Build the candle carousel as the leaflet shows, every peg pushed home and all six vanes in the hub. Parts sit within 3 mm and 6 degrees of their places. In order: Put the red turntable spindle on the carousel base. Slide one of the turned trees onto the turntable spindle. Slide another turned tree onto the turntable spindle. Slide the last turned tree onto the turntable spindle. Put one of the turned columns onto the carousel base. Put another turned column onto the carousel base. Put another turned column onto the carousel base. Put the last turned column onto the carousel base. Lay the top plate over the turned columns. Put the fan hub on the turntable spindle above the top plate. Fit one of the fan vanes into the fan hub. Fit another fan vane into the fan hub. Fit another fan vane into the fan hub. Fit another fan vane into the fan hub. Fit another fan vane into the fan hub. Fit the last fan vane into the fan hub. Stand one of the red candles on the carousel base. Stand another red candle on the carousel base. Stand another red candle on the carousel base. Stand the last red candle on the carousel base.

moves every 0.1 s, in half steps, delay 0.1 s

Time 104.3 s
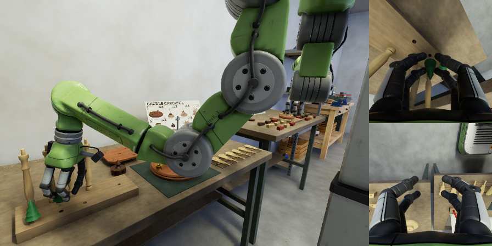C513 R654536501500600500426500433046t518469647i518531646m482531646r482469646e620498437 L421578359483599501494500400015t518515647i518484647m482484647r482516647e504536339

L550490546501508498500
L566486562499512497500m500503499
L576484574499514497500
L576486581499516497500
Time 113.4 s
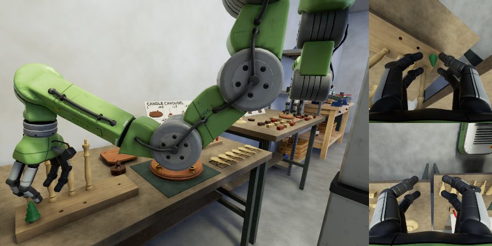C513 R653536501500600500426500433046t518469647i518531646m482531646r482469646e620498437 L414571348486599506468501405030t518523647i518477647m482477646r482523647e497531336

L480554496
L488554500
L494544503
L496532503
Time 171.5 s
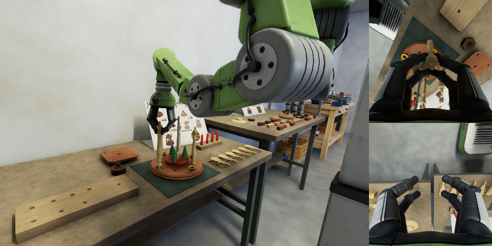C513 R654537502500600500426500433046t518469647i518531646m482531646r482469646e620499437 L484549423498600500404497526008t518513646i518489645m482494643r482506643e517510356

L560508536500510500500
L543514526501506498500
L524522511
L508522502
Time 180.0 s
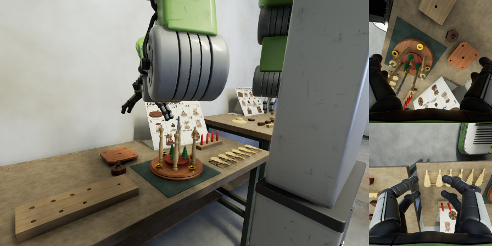C513 R618536499500600500425500433046t518469647i518531646m482531646r482469646e587499434 L459539428498600501406498533126t518597630i518403632m482403632r482595633e486503358

B540552499
B537548499
B532542500
B527535500
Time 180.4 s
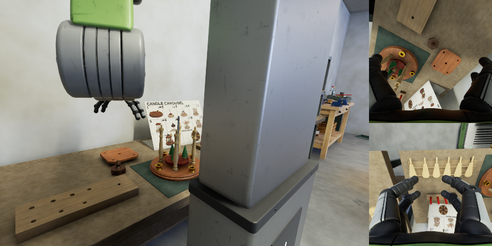C513 R589536496500600500425500434046t518469647i518531646m482531646r482469646e556499432 L431539427498600501406498533126t518597630i518403632m482403632r482595633e454503357

B520526500
B513516499
hold
hold
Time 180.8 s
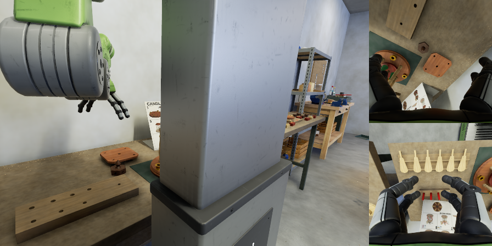C513 R579536496501600500425500434046t518469647i518531646m482531646r482469646e547499431 L421539426498600501406498534126t518597630i518403632m482403632r482595633e445503356

hold
hold
hold
hold
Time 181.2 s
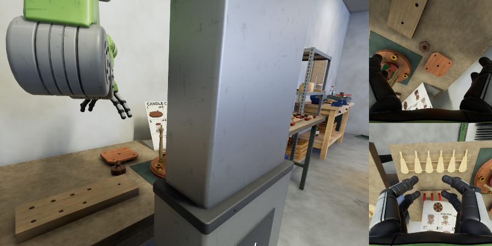C513 R582537496500600500425500434046t518469647i518531646m482531646r482469646e547499432 L423538426497600501406497534126t518597630i518403632m482403632r482595633e444503356

hold
hold
hold
hold
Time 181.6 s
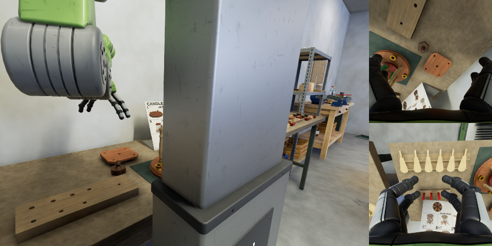C513 R581536496500600500425500434046t518469647i518531646m482531646r482469646e546499432 L422539426498600501406498534126t518597630i518403632m482403632r482595633e444503356

L501500498
L498512508500504500500
L497526519500508500500
L498546538500514500500e495516527
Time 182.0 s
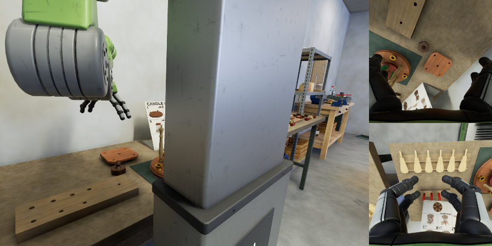C513 R581536496500600500425500434046t518469647i518531646m482531646r482469646e546499432 L422541428498600501407498536126t518597630i518403632m482403632r482595633e444504358

L499560552501520498500
L501572562501524498500
L499578565503526499500
L498580567503526499500
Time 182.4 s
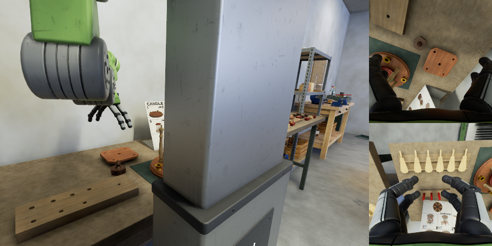C513 R581537496500600500425500434046t518469647i518531646m482531646r482469646e546499432 L422553439499600500412499548126t518597630i518403632m482403632r482595633e442507365

L499580568503526499500
L499578568503526499500
L499578565503526499500
L499572561504524500500
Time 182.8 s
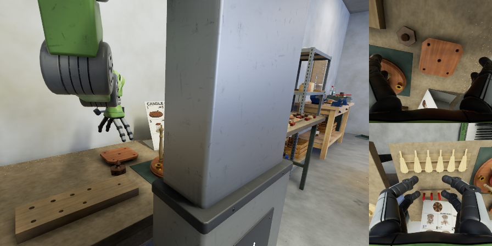C513 R581537496500600500425500434046t518469647i518531646m482531646r482469646e546499431 L422572455500600498424501565126t518597630i518403632m482403632r482595633e440510380

L500566555504520500500
L499556543504516500500
L500546530504512500500
L499536515
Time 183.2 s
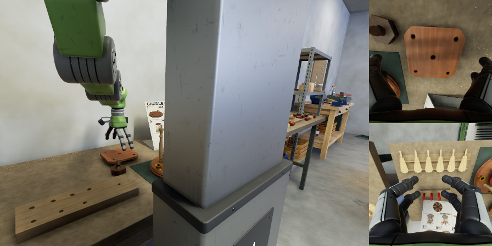C513 R581537496500600500425500434046t518469647i518531646m482531646r482469646e546499431 L422583464500600499432501574126t518597630i518403632m482403632r482595633e439507389

L500526504
L498514499
L500504496
hold
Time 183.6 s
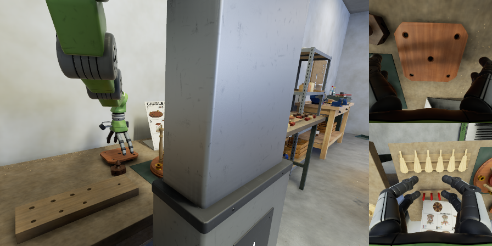C513 R581537496500600500425500434046t518469647i518531646m482531646r482469646e546499431 L422588465500600500433500575126t518597630i518403632m482403632r482595633e438506392

L501498498500502500500
hold
L499498497
hold
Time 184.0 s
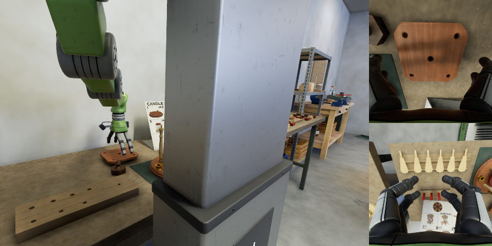C513 R581537496500600500425500434046t518469647i518531646m482531646r482469646e546499431 L422588465500600500434500575126t518597630i518403632m482403632r482595633e438506392

hold
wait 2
L500508496
L500518496
L500526496
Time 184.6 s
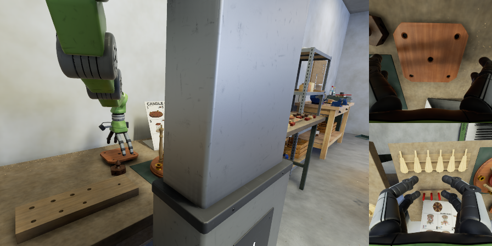C513 R581537496500600500425500434046t518469647i518531646m482531646r482469646e546499431 L422590465500600500434500575126t518597630i518403632m482403632r482595633e438506392

L499526497
L501524498
L502518496503498499500
hold
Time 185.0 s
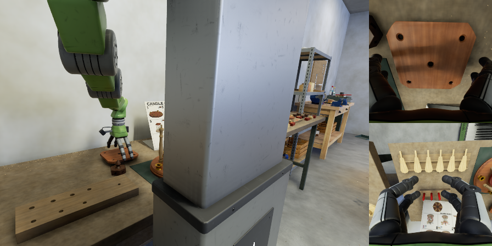C513 R581537496500600500425500434046t518469647i518531646m482531646r482469646e546499431 L422595465500600500434500575126t518597630i518403632m482403632r482595633e438506394

hold
L499498497
hold
hold
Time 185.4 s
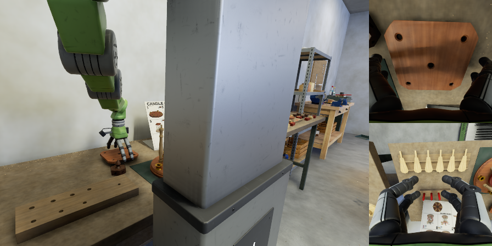C513 R581537496500600500425500434046t518469647i518531646m482531646r482469646e546499431 L422595465501600501433500575126t518597630i518403632m482403632r482595633e438507394

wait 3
L500498496500502500500t500494505i500505503m500505502r500494504
Lt500488510i500511507m500511507r500488508
Lt500487509i500512507m500511507r500488508
Lt500487509i500510507m500511508r500490507
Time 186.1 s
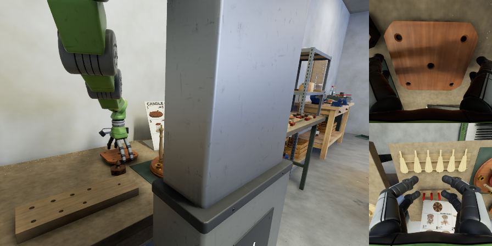C513 R581537496500600500425500434046t518469647i518531646m482531646r482469646e546499431 L422596465501600501434500575126t518589637i518410636m482409636r482589638e438506394

Lt500495503i500506504m500506504
Lt500503499i500504503m500506504r500501500
Lt500498500i500508503m500509504r500492503
Lt500486505i500523508m500525509r500475508
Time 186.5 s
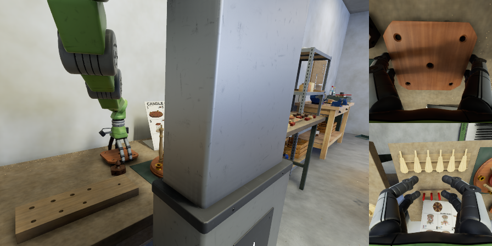C513 R581537496500600500425500434046t518469647i518531646m482531646r482469646e546499431 L422595465501600501434500575126t518584641i518416641m482416641r482584641e438506394

L499498497t500475508i500539510m500540510r500459510
Lt500473508i500543509m500545509r500454510
Li500543509m500545509
Li500543509
hold
L499498497
L499490497
L499480497
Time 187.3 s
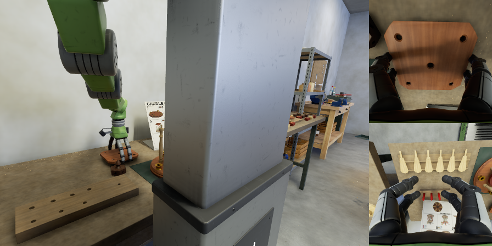C513 R581537496500600500425500434046t518469647i518531646m482531646r482469646e546499431 L422595465501600501434500575126t518581642i518419642m482419642r482582642e438506394

L501468498t500476507i500541509m500543509r500457509
L502466496
L502470496t500477507i500540509m500541509r500458509
L500478496
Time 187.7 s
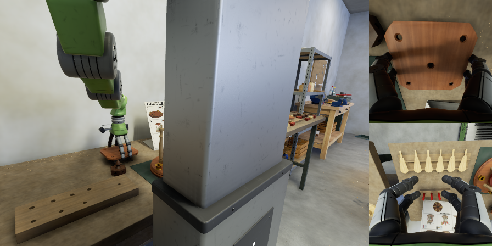C513 R581537496500600500425500434046t518469647i518531646m482531646r482469646e546499431 L422590465501600501434500575126t518581642i518419642m482419642r482582642e438507391

Li500539509m500540509r500459509
hold
hold
hold
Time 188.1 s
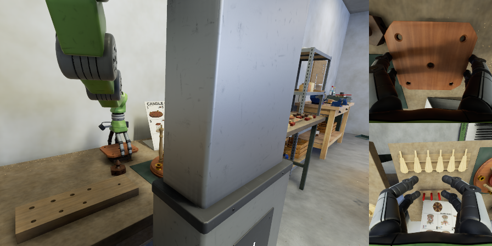C513 R581537496500600500425500434046t518469647i518531646m482531646r482469646e546499431 L422588465501600501434500575126t518581642i518419642m482419642r482582642e438507391

hold
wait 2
L503478495
L507456492
L516426488
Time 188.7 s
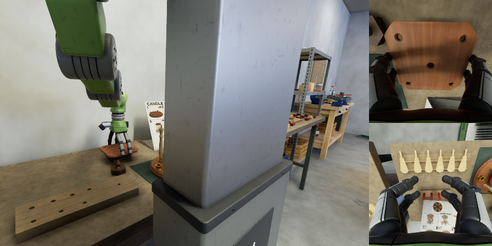C513 R581537496500600500425500434046t518469647i518531646m482531646r482469646e546499431 L422585465501600501434500575126t518581642i518419642m482419642r482582642e439508390

L526408482
L542398477
L556400472t500478506
L569406469
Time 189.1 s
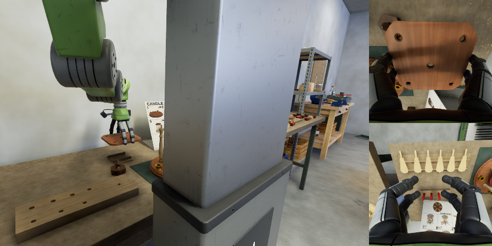C513 R581537496500600500425500434046t518469647i518531646m482531646r482469646e547499431 L429568462500600502434499575126t518581642i518419642m482419642r482582642e443507384

L575412466497500501500
L583418465t500477507i500541509m500542509r500457509
L585422464
L588424464
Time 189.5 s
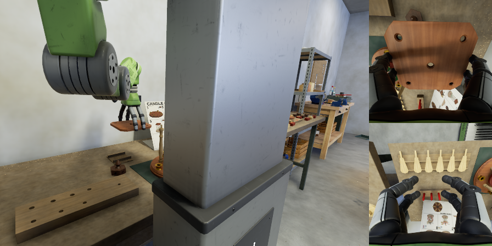C513 R581537496500600500425500434046t518469647i518531646m482531646r482469646e546499432 L444550455500600502434498575126t518581641i518419642m482419642r482582642e450504378

L591426463
L596432466
L600440468
L607452474i500540509r500458509
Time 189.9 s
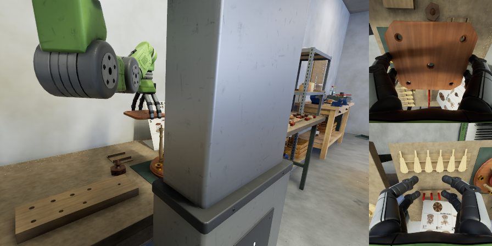C513 R581537496500600500425500434046t518469647i518531646m482531646r482469646e546499431 L463536448500600501434499575126t518581641i518419642m482419642r482582642e457497374

L611464481
L607478488
L597492494
L579506497
